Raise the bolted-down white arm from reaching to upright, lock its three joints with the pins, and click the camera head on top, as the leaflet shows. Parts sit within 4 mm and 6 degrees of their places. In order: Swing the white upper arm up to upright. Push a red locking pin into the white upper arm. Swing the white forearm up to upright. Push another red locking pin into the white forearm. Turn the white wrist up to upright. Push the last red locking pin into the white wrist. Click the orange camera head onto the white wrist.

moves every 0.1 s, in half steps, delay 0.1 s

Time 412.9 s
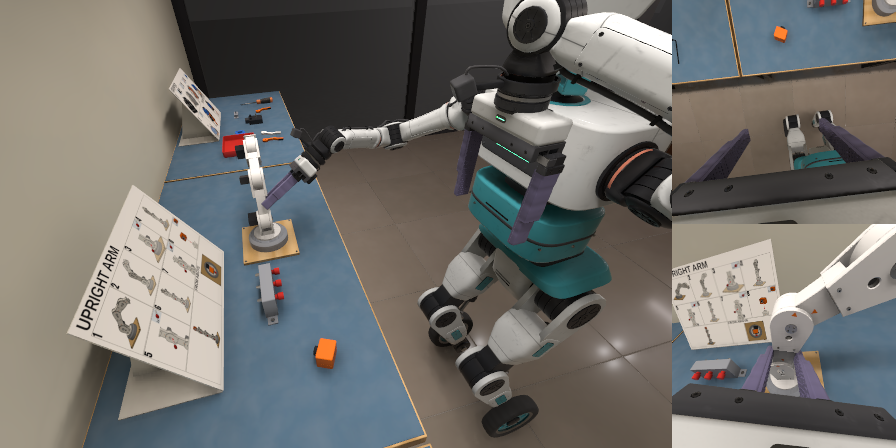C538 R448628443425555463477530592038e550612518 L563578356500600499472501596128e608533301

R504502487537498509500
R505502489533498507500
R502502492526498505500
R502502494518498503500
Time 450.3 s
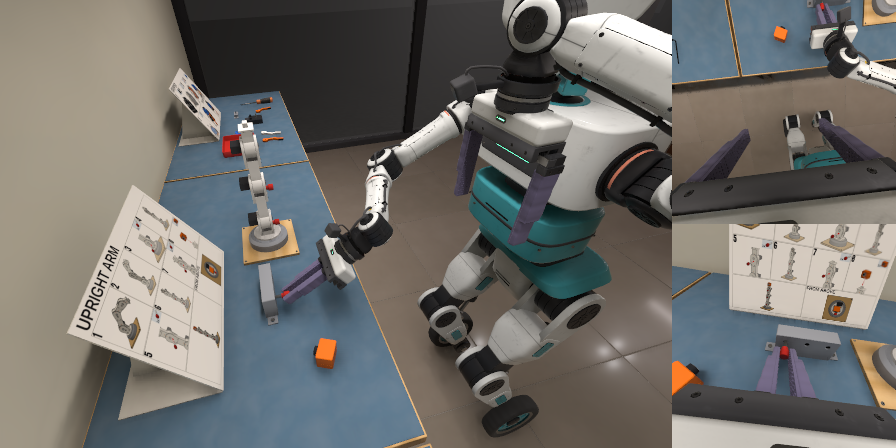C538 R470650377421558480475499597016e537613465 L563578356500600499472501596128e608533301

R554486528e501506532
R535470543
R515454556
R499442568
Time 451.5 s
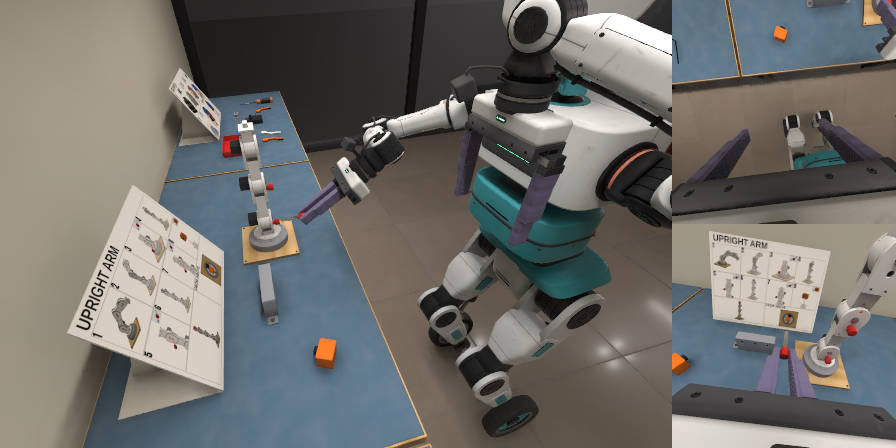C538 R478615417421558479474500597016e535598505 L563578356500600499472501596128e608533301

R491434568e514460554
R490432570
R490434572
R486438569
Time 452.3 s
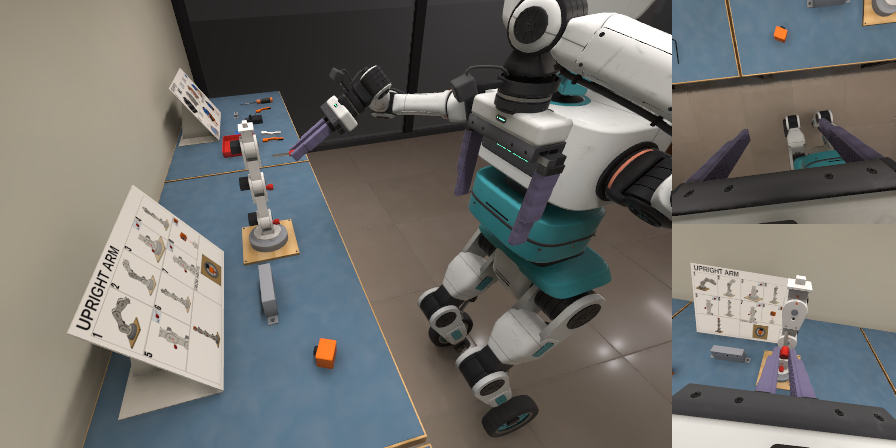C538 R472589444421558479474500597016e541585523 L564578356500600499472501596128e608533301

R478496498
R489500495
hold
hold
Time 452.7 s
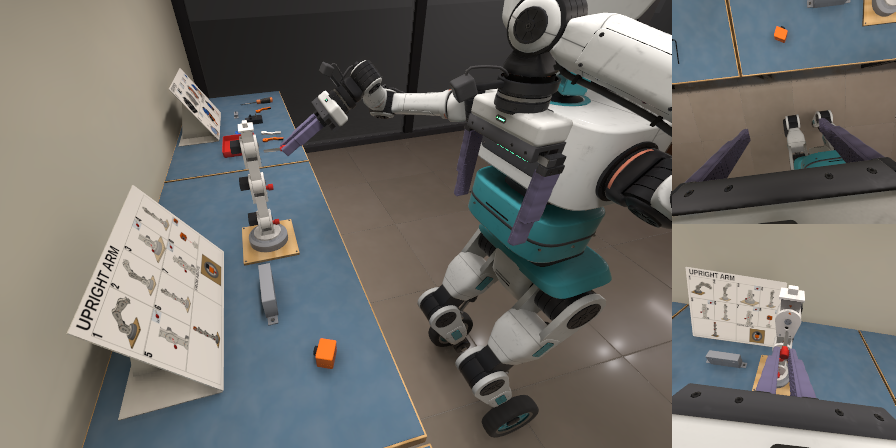C538 R467587445421558479474499597016e540585522 L563578356500600499472501596128e608533301

hold
R498500501
R492500500
R490500497
R488500497
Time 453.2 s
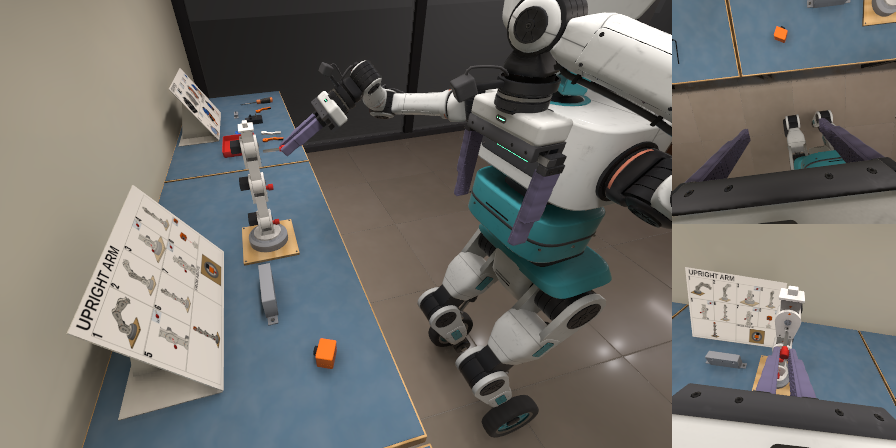C538 R466587444421558479474500597016e540585521 L564578356500600499472501596128e608533301

R488498497
R490498497
R490500497
R488500497
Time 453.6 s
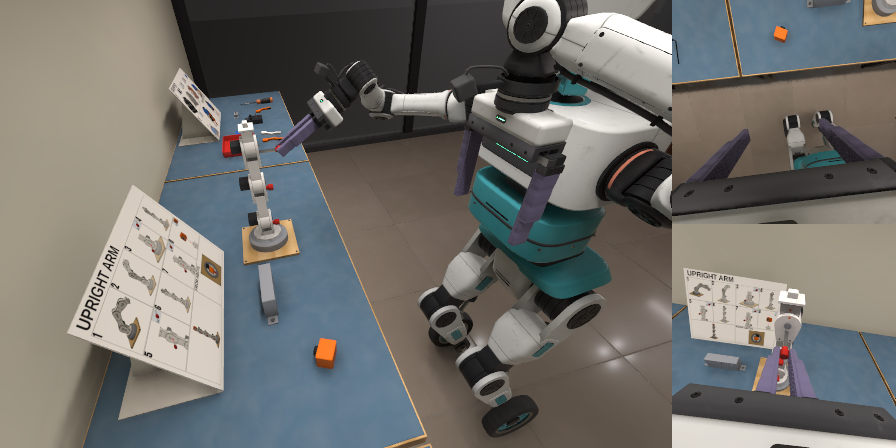C538 R464587444421558479474499597016e539585520 L564578356500600499472501596128e608533301

R490498497
hold
hold
hold
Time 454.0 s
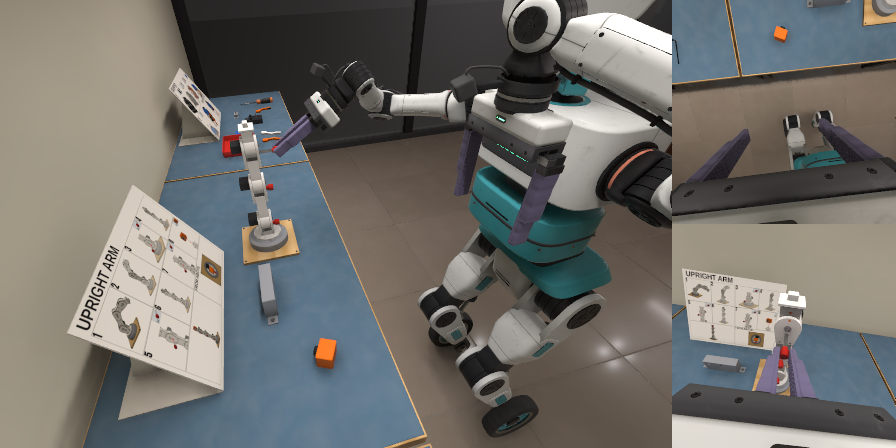C538 R462587443421558479474499597016e538585519 L563578356500600499472501596128e608533301

hold
hold
R499498502
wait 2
R492498498
R485498496
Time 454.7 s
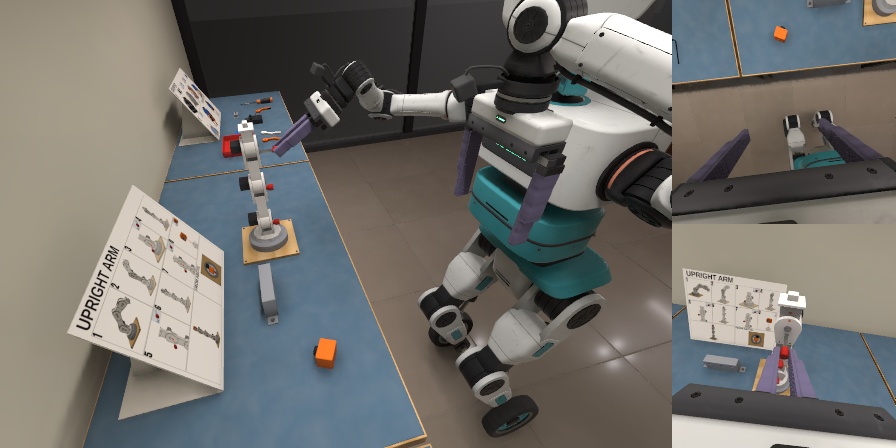C538 R462587443421558479474499597016e539585519 L564578356500600499472501596128e608533301

R479498494
R475498493
R473498492
R475498493
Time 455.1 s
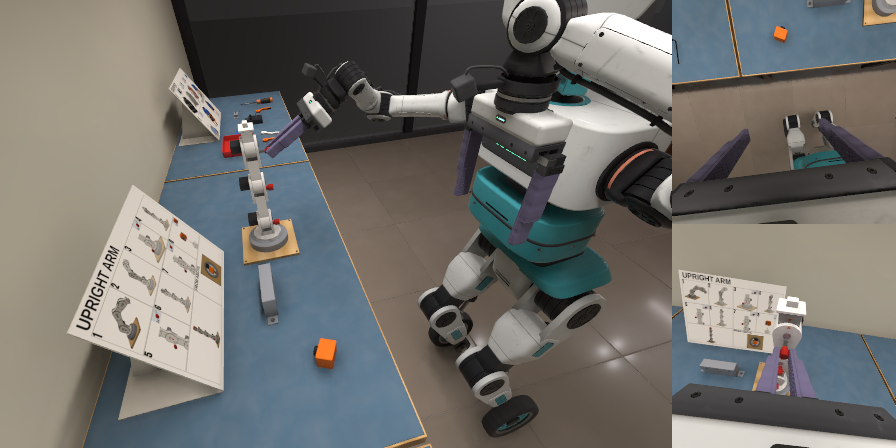C538 R456587442421558479474499597016e536585516 L563578356500600499472501596128e608533301

R479498494
R483498495
hold
R488498497
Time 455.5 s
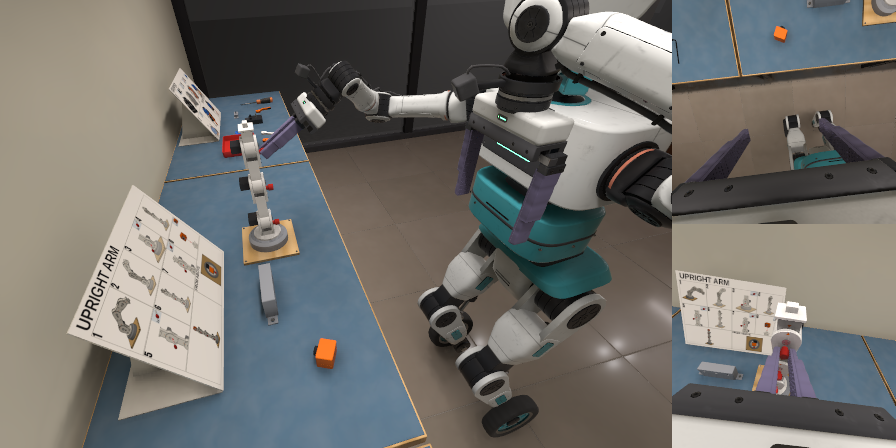C538 R454587441422559480474499597016e535585514 L564578357500600499472501596128e608533301

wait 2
R494498498
R498500499499500502515
R499500498499500502514
hold
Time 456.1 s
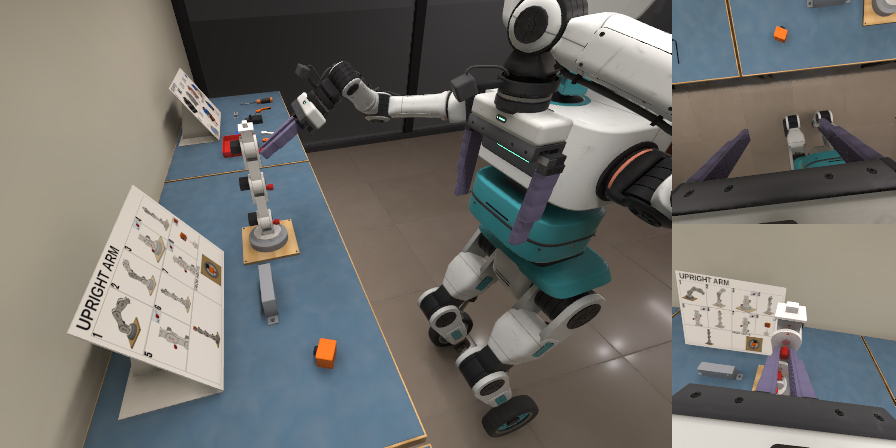C538 R454587441421558480474499597016e535585514 L564578356500600499472501596128e608533301

hold
hold
hold
R504502501
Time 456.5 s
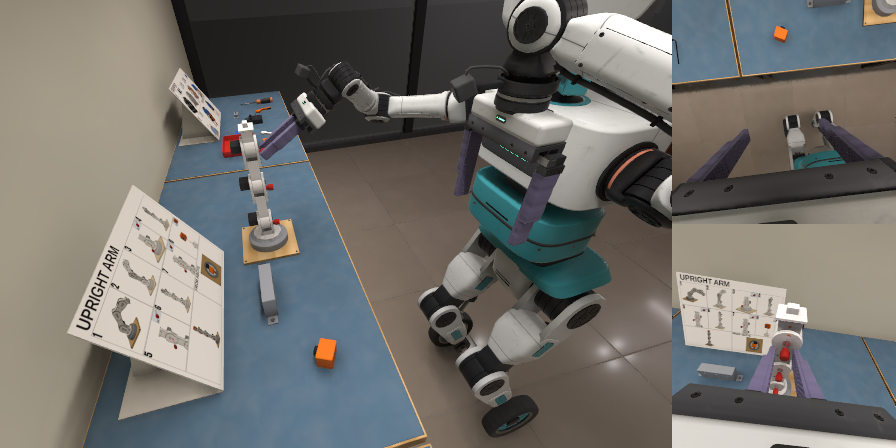C538 R454587441421558479474499597030e536585514 L563578356500600499472501596128e608533301

R513502504e506492514
R526502505500500500540e510494517
R545500503501500496500
R560502494503500488500
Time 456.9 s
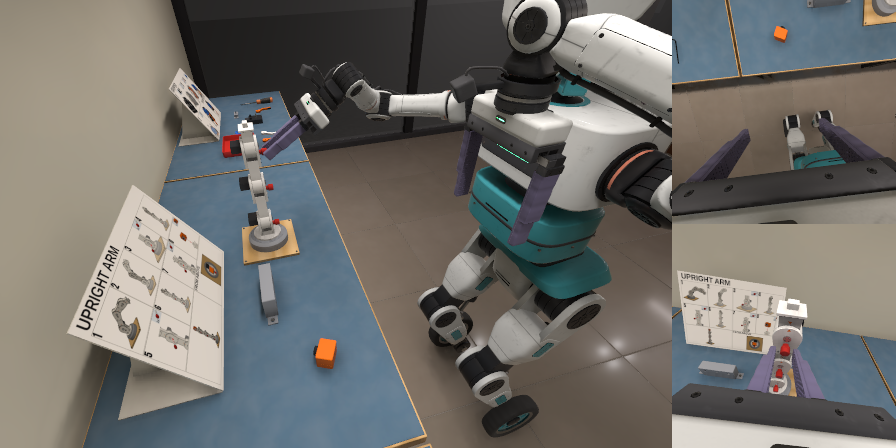C538 R457587442421558480474499597030e537584516 L564578356500600499472501596128e608533301

R563504476504500478500
R558506458506500471500
R552508448509500467500
R548506447509500469500e467462434
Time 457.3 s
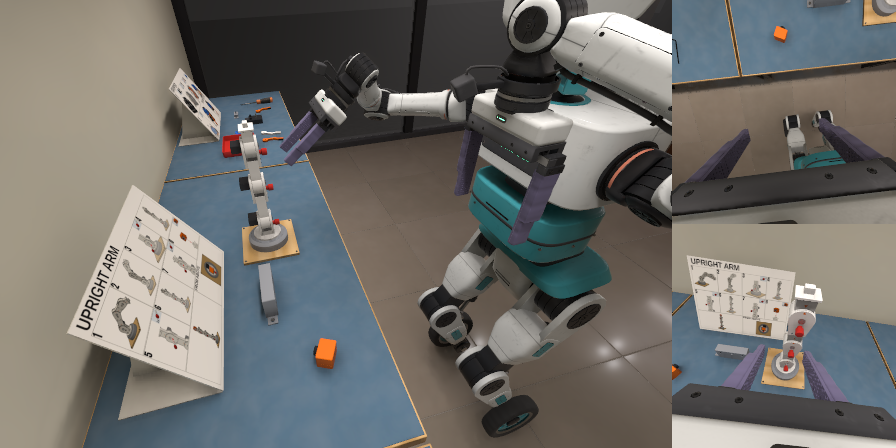C538 R471588435432571482474500597070e531580507 L564578356500600499472501596128e608533301

R536504460507500477500e478462452
R523502477504500485500e489474474
R511502491500500492500e496486491
hold
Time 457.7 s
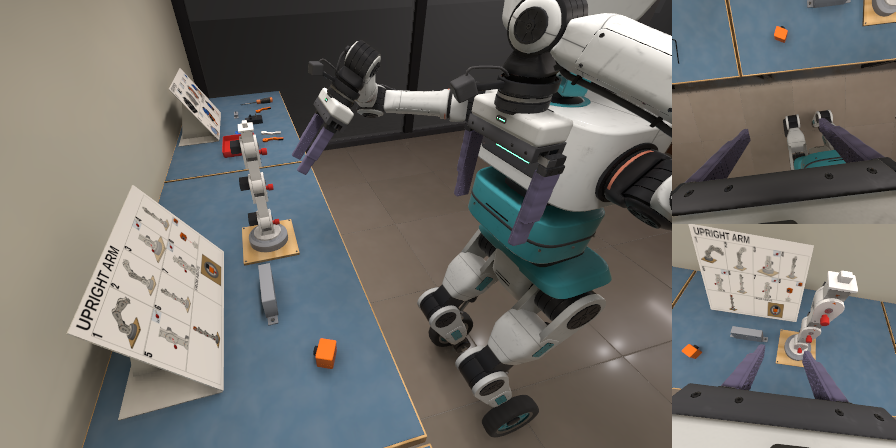C538 R478589428444581486474499597070e528575500 L564578356500600499472501596128e608533301

R500500500
R500500500500500500500
B501500501
B503500508
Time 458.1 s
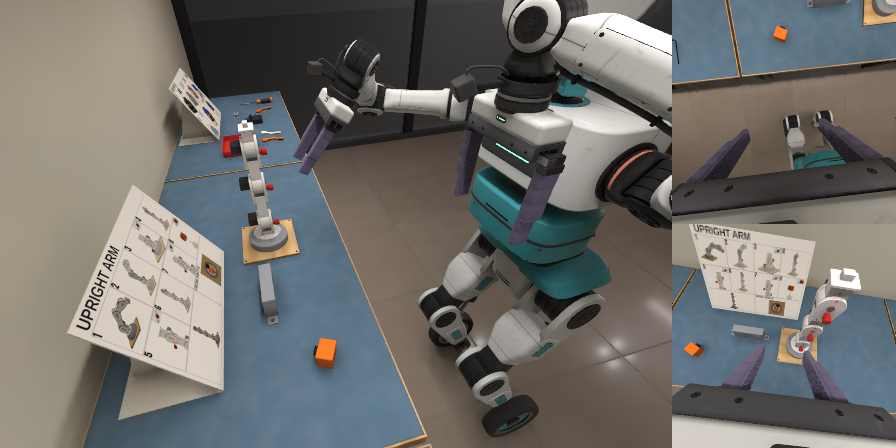C538 R479590428445582486474500597070e528574500 L564578356500600499472501596128e608533301

B506500522
R499500498 B510500537
R499500496 L501500498 B515501549
L501500498 B518501559
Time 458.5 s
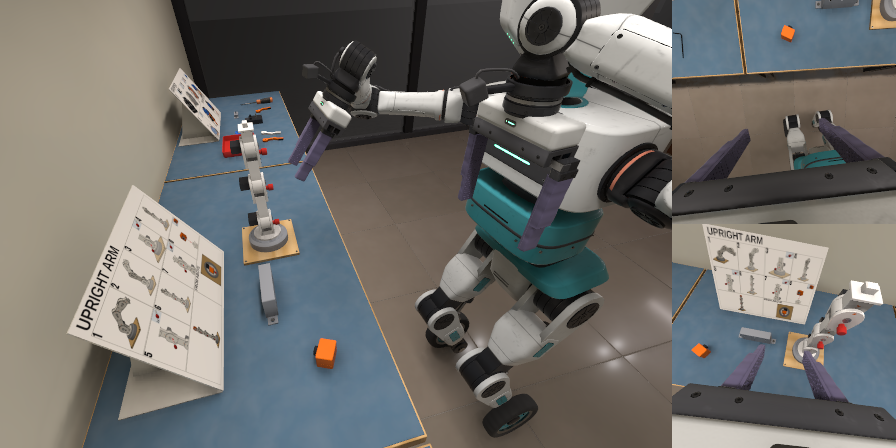C538 R476589418446582482468500595070e521574493 L566578351500600499465501594128e613533299

R501500496 B519501566
B520501569
B520501568
B518501564
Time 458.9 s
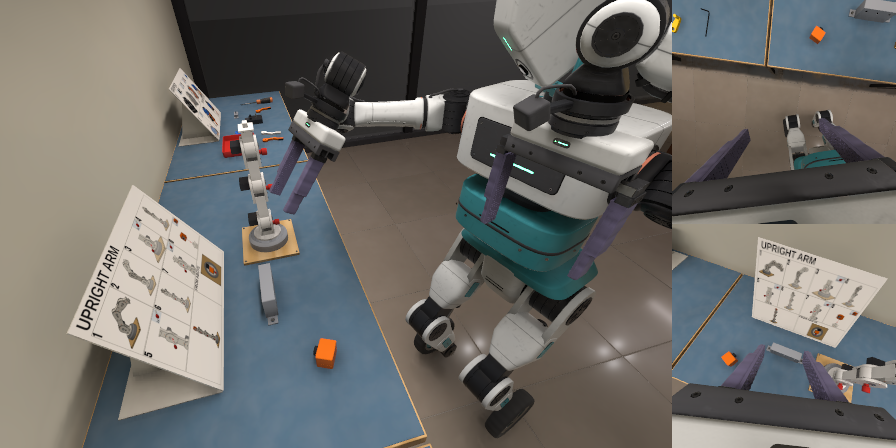C538 R473589378451582470448500585070e497574458 L574578334500600499445501584128e635533294

B516501556
R499500502 B513501545
B509501531
R499500504 B505500516
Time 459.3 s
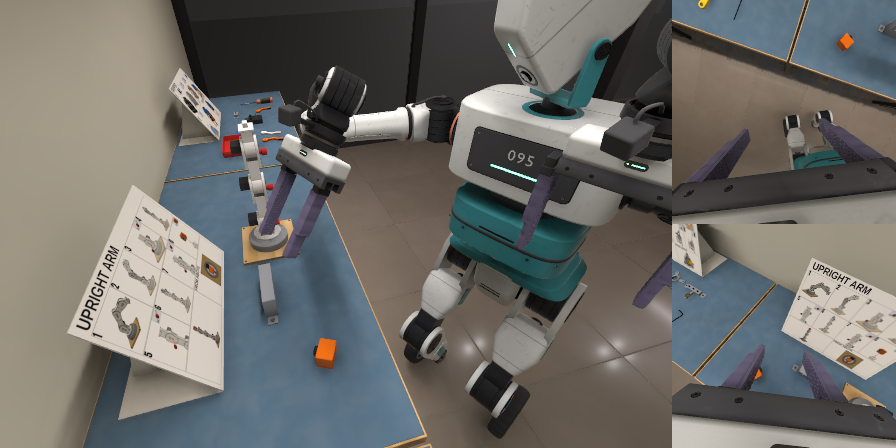C538 R476590351456582463435499576070e488574436 L583578324500600499433501574128e648533294

L499500502
R499500504
R499500502
hold
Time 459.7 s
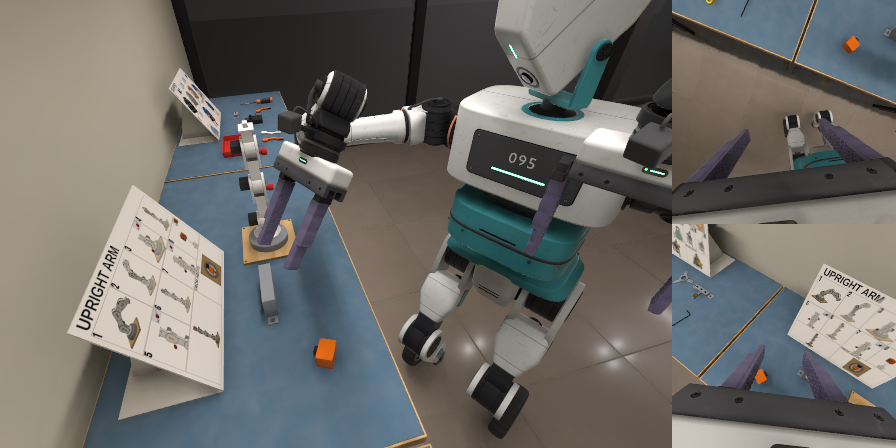C538 R476589349457582462434499575070e488574436 L584578323500600499431501573128e648533294

hold
hold
R502506499500490500500
R504514495501480498500
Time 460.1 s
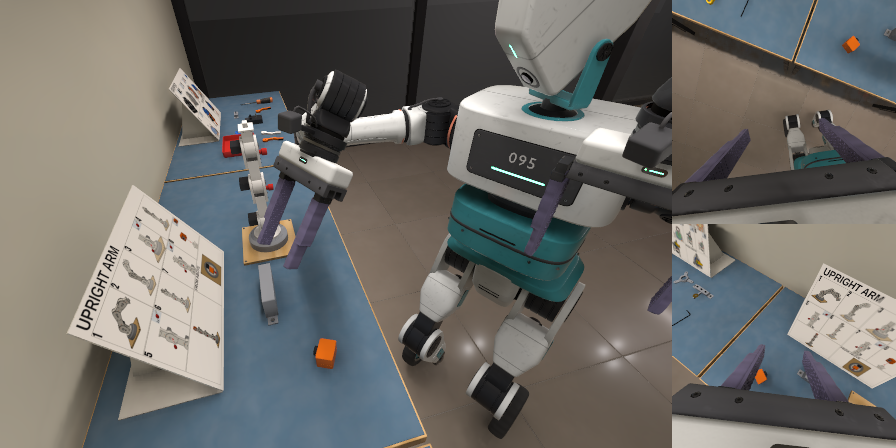C538 R476590349457582462433499574070e488574436 L584578323500600499431501573128e648533294

R507524491502464499500
R511532491504450499500
R513538489503442497500
R513542489503440497500
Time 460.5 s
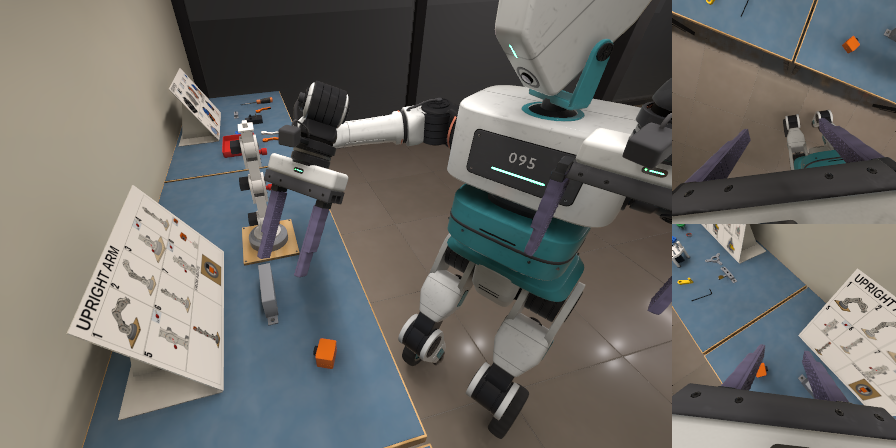C538 R479597346475584451410499544070e487580443 L584578323500600499431501573128e648533294

R513542491504440499500
R513540491504438499500
R512542493504438499500
R514544494504438501500
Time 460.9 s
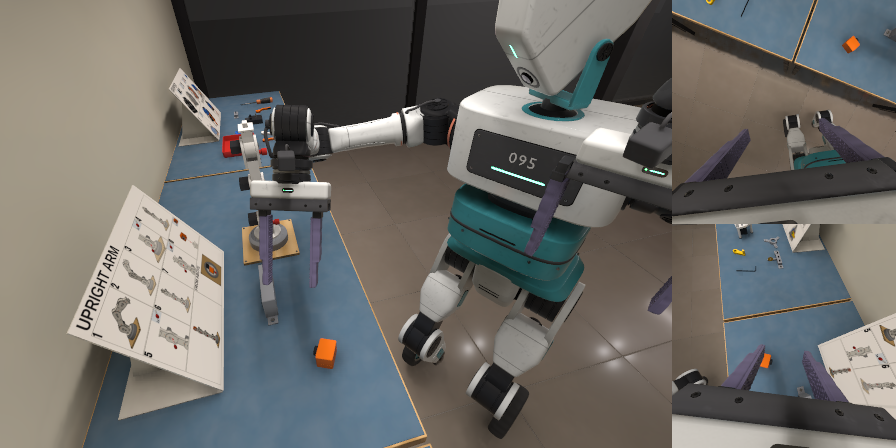C538 R482606344501586448400500498070e488585445 L584578323500600499431501573128e648533294

R514542494506438502500
R512542495506438502500
R511542497503438503500
R511542497503440503500
